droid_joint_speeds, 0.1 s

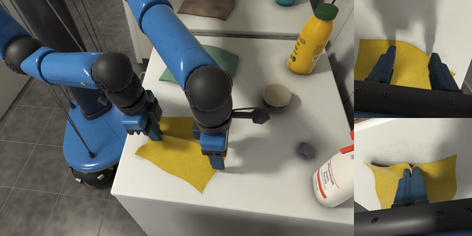R joints -23 28 83 5 -97 -16, 595 26 18, 20 17 -97, -65 76 0, 3. L joints -12 57 32 -8 -84 -127, 738 113 32, 13 12 -98, 66 -76 -1, 56. Torso joints 642. Camera 902 -106 554, -48 31 -82, 60 80 -5

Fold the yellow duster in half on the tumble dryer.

[0.00, 0.00, 0.00, 0.00, 0.00, 0.00, 0.99, -0.01, -0.02, -0.03, 0.00, 0.05, 0.02, 0.40, 0.000]
